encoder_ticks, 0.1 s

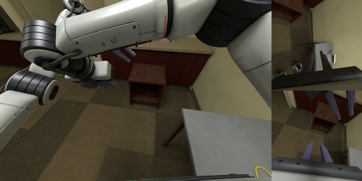R joints 118 -12 -100 85 -91 90 100, 461 91 278, 52 -18 -84, -14 -98 13, 30. L joints 80 7 -30 52 -94 102 37, 574 -7 355, -10 -74 -66, -4 -66 75, 30. Torso joints 386. Base. Head -4 46. Camera 150 -5 556, 70 -5 -72, -7 -100 0
3392,1914,906,3013,1010,3076,3187,30,2957,2132,1703,2642,980,3210,2474,30,386,0,0,2048,2005,2569

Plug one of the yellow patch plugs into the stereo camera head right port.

3393,1916,906,3015,1010,3076,3187,30,2957,2131,1702,2643,980,3209,2476,30,386,5,0,2011,2006,2568
